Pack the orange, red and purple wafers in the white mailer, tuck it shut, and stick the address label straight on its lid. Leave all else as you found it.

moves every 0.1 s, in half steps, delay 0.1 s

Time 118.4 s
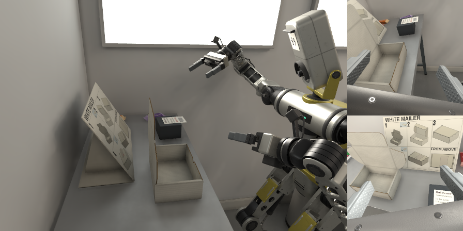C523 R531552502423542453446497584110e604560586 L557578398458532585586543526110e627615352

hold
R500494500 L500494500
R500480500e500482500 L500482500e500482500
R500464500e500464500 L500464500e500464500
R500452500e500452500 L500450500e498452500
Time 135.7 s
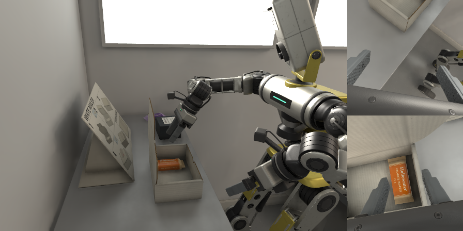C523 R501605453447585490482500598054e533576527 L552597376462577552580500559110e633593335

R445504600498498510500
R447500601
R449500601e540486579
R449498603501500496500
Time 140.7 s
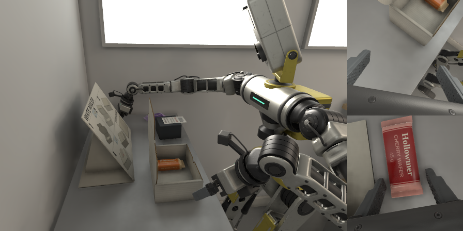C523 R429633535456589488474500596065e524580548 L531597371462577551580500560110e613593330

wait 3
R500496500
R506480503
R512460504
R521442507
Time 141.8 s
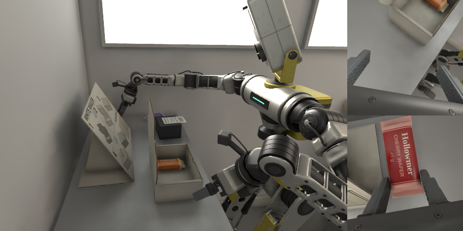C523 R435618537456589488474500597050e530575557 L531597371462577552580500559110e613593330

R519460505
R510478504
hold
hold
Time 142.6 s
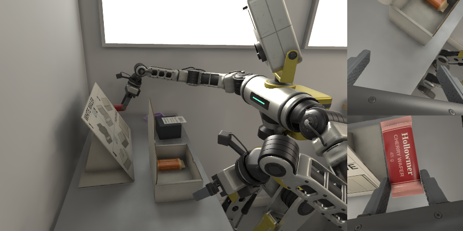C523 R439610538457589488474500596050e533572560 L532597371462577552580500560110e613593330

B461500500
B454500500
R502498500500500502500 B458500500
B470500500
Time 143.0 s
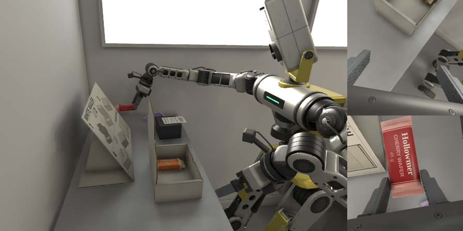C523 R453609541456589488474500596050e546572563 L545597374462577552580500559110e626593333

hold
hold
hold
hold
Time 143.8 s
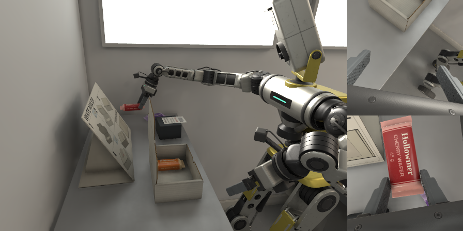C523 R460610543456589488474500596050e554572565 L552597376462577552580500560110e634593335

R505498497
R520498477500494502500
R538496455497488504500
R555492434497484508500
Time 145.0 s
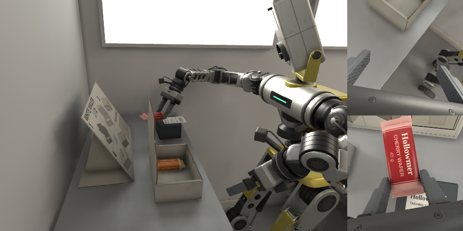C523 R493606504454583468443500582049e565572574 L553597376462577552580500559110e634593335

R577500413503478496500
R570502408505484495500e455506464
R560504404505492493500
R547504398503504494500
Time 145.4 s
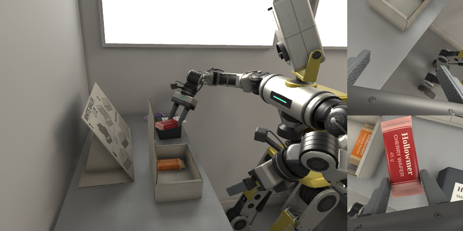C523 R507606487460585465433500574049e560574570 L553597376462577551580500560110e634592335

R537504395503514494500
R528502393503520496500
R522500392500526498500
R517500393500530498500e442498371
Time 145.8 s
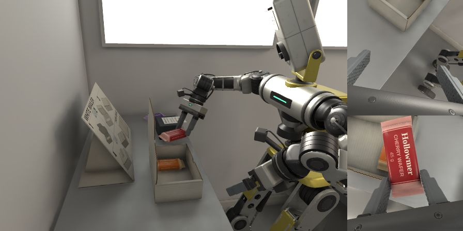C523 R515607462461587471441500580049e543577551 L553597376462577551580500560110e634592335

R515500393500532498500
R516500391500532498500
R518500391500532498500
R515498393500530498500
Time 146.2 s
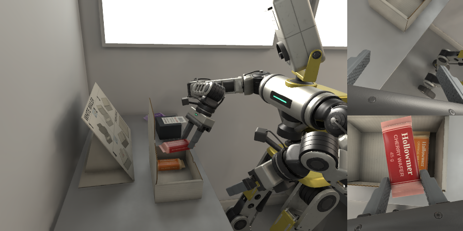C523 R519607439457588481461500592049e533577522 L553597376462577551580500560110e634592335

R514500401500528498500e506476379
R513500419500524498500e510464404
R509500443500516500500
R505498470498508500500
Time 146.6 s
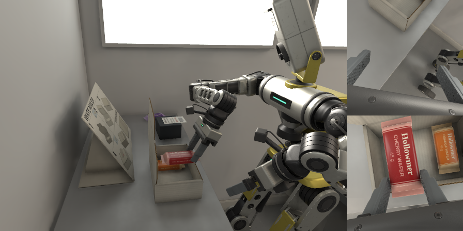C523 R521607420455589491480500598049e533572496 L553597376462577551580500560110e634593335

hold
R500500500
hold
R498502500
R482512497
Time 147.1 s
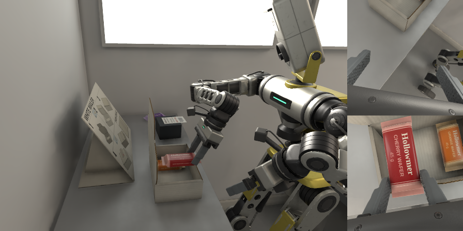C523 R522607418455589491482501598049e534571492 L553597376462577551580500560110e634593335

R469526493
R473544492
R485556491
R495564491
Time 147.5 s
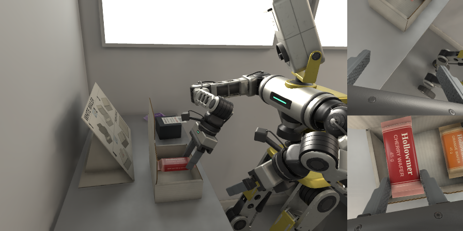C523 R517612416455589492482500598049e535574492 L552597376462577551580500560110e634593335

R500564490
R503556494
R502546498
R500538500
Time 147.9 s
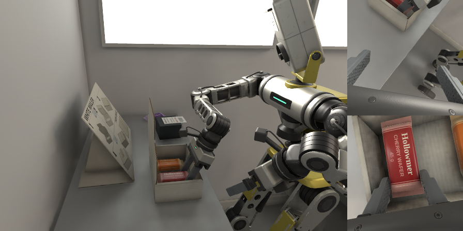C523 R516626415455589492482500598049e536580491 L553597376462577551580500560110e634593335

R500532500
R500518500
hold
hold
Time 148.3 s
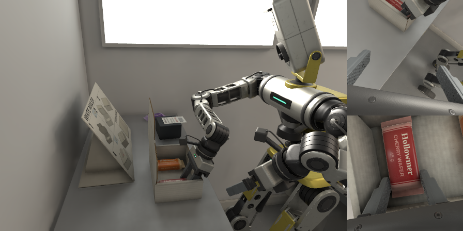C523 R516632415455589491482501598049e537583492 L553597376462577551580500560110e634593335

R500500500502500500510
R500500500502500500505
hold
hold
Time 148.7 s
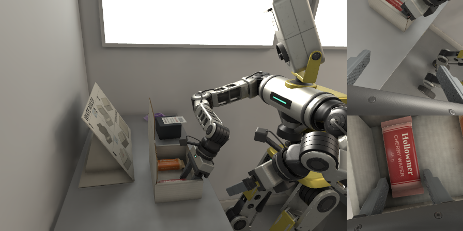C523 R516632415455589492482500598058e537583491 L553597376462577551580500560110e634593335

R500496500
R500472500
R500446500
R500420500
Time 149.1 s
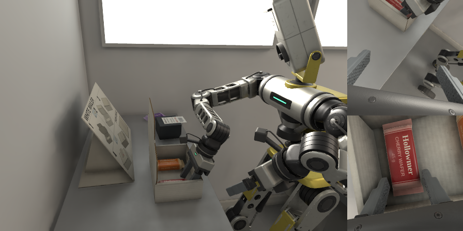C523 R516628415455589492482500598054e536582491 L553597376462577552580500560110e634593335

R500406502
R495402517500498500500
R488414539500496500500
R476448571500492502500
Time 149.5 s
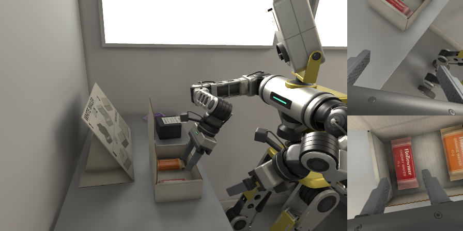C523 R516609417455589491481500598054e535573492 L553597376462577552580500559110e634593335

R470480594500490502500
R466498606500488502500
R466500606499486504500
R468502606499486504500
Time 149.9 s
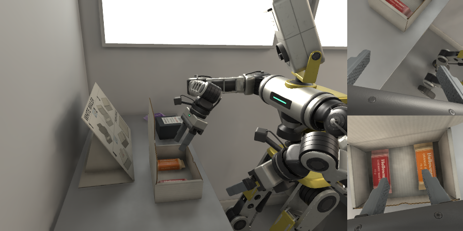C523 R510604437454588487473500596054e532571511 L553597376462577552580500559110e634593335

R468500606500488502500
R468500606500488502500
R468500606500488502500
R468500606500490500500
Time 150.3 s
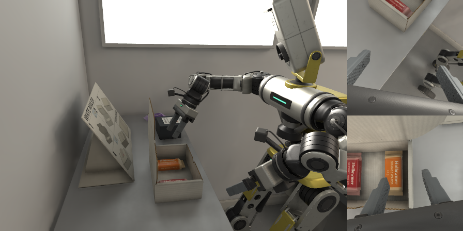C523 R503604460453587482464500593054e536572537 L553597376462577552580500559110e634593335

R468500606500492500500
R468500606500492500500
R468500606500492498500
R470500609502492498500e560488569
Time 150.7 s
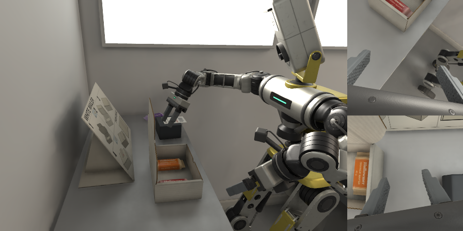C523 R497604483455587479458500591054e547572557 L553597376462577552580500559110e634593335

R470500607502494498500e557484560
R470500609502494498500e556488552
R470500609500494498500e552488543
R470498609500494498500
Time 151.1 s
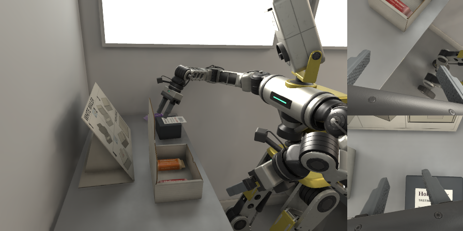C523 R492604503457587478454500589054e560570570 L553597376462577552580500559110e634593335

R470500607503496496500
R470500607503494496500
R472502607502494498500
R472500609502494498500
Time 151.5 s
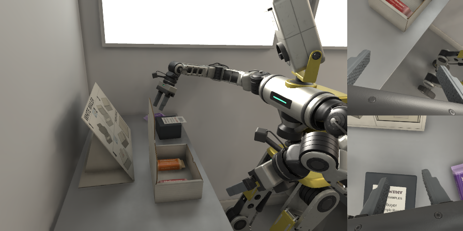C523 R485604529460589476450500586054e568568576 L553597376462577552580500560110e634593335

R470500609502494498500
R471500605502496498500
R474500597502496498500
R477500579502496498500
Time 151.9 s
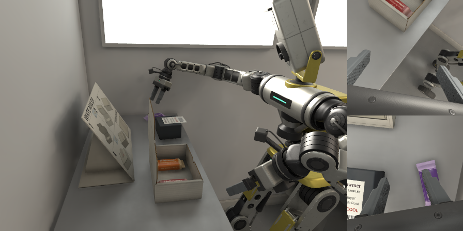C523 R480604549462589476447500585054e570568578 L553597376462577552580500560110e634593335

R485500556
R491500529
R496500510500500500500
hold
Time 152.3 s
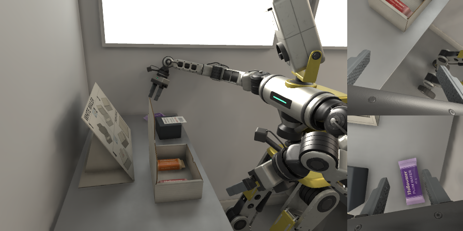C523 R477604562463590476445500584054e568568576 L553597376462577551580500560110e634593335

hold
hold
hold
R500528500502500500524
R500558500
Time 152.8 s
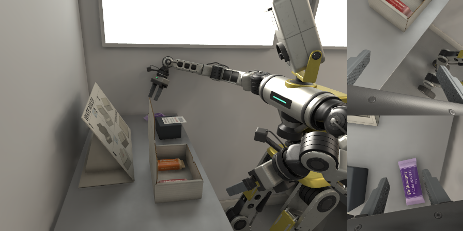C523 R476605562463590476445500584057e568568576 L553597376462577551580500560110e634593335

R500584500
R500592502
R500588500
R500574500
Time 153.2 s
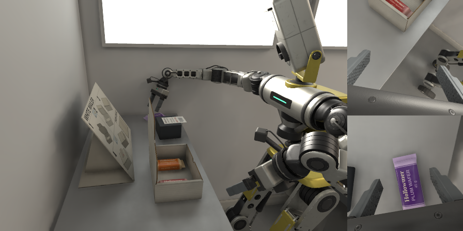C523 R476620562464590476445500584078e569571576 L553597376462577551580500560110e634593335

R502558500
R502546500
R500526500
hold
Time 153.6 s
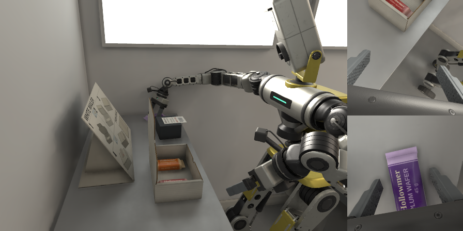C523 R477634562463590476445500583078e568575576 L553597376462577551580500560110e634593335

hold
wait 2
R500500500498500500465
hold
R500500500500500500500
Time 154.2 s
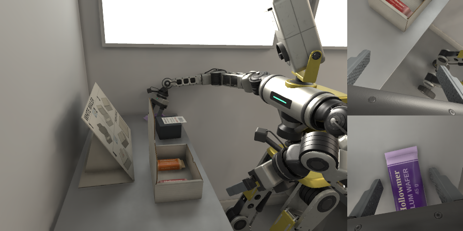C523 R476634562463590476445500584078e568575576 L553597376462577551580500560110e634593335

hold
hold
R500500500500500500494
R500496500
R500472500
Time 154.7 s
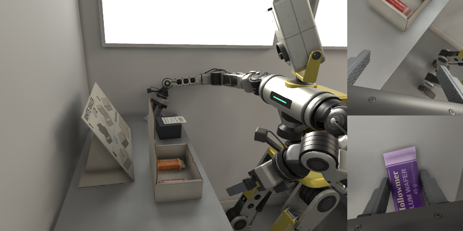C523 R476634562463590476445500584049e568575576 L553597376462577551580500560110e634593335

R500442500
R500416498
R503406492
R510412465
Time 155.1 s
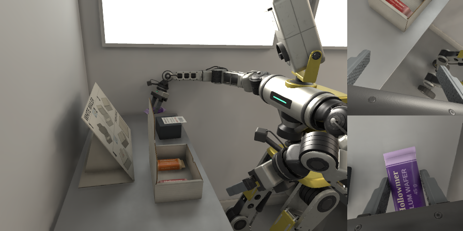C523 R477621561463590476445500584049e569572576 L553597376462577551580500560110e634593335

R519430436500498500500e511476508
R527454411e509484506
R531476398498498502500e504494503
R532488390
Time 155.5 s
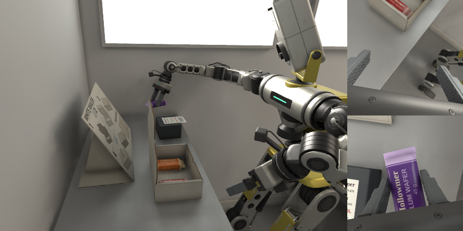C523 R481608547463590476444500583049e570568578 L553597376462577551580500559110e634593335

R533490388498496500500
R533490388
R533490388500498502500
R533490388
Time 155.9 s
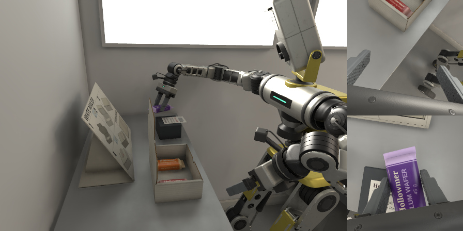C523 R487606523463589474443500582049e568569576 L553597376462577551580500559110e634593335

R532492390
R528494389498504500500e450500461
R528498389498506500500e445502453
R526498389498510500500
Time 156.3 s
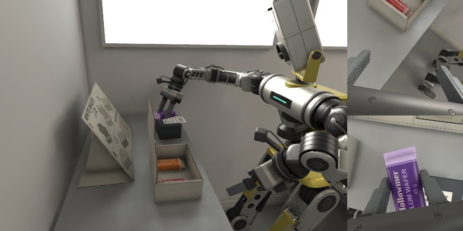C523 R494604499462589475444500583049e559570570 L553597376462577551580500560110e634593335

R524502388498512500500
R522504388500516500500
R522506388500518498500
R522506388500520498500
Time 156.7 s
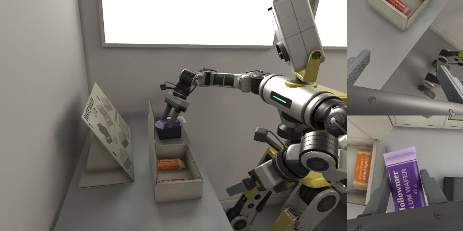C523 R498605478460589477451500587049e546572556 L553597376462577551580500560110e634593335

R520508390500522500500
R520508390500522500500
R520508390500522498500e467490377
R520508392500522498500e479492381
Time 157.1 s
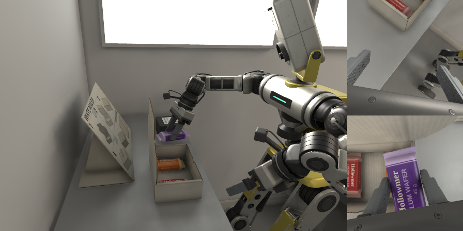C523 R503607451458589485467500594049e535573533 L553597376462577551580500560110e634593335

R519506398500520500500
R517506418500516500500
R512504439500512500500
R505502468
